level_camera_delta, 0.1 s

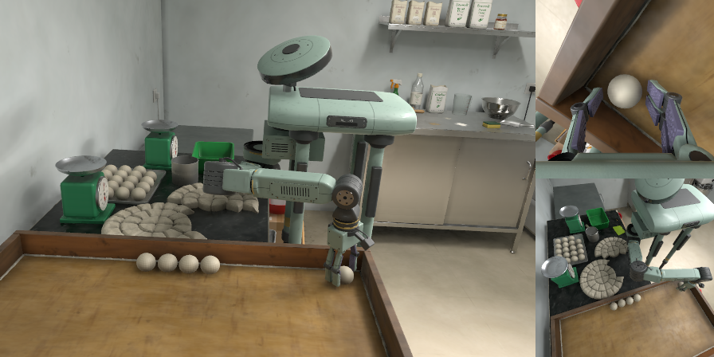R 241 675 1069, 8 99 9, -75 12 -65, 70. Base. Camera 717, 2 36 93, 100 -6 0

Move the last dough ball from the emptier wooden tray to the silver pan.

R500504500500500500474
